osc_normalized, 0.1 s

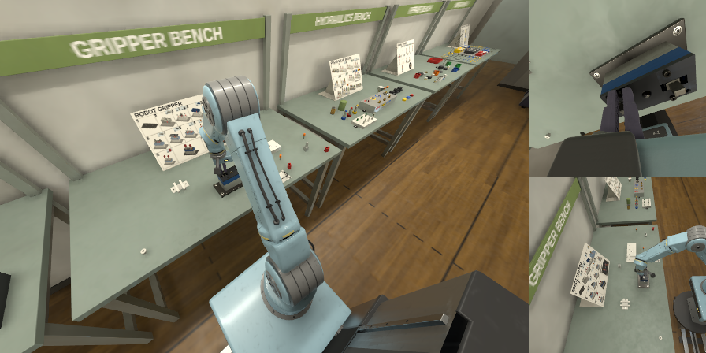R 572 -68 97, 0 0 -100, -31 -95 0, 7. Base. Camera 3 135 664, 54 -42 -73, -62 -78 0

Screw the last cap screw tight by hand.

[0.001, -0.006, 0.000, -0.001, -0.004, -0.351, 1.00, 0.000, 0.000, 0.000]
